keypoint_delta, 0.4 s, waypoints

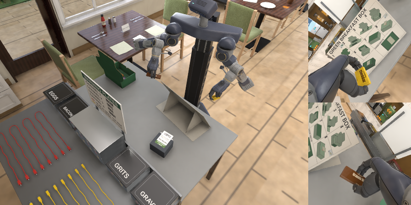R -1 1032 1205, -8 100 2, -24 0 -97, 31, tips 15 22 124, 23 68 126, 6 68 125, -10 43 56, -22 42 51. L 436 1047 991, 4 100 -8, 90 0 43, 53, tips 15 -11 124, 24 -79 125, 6 -79 125, -10 -43 56, -22 -42 51. Base. Camera 2035, 0 75 67, 100 0 0

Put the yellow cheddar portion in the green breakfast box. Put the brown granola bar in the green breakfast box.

R499500502496500485503500513t501507499i500495499m500497499r500500500l500500500 L498499502488500493515500506t501482498i499511499m499508499r500500500l500500500 B483448482
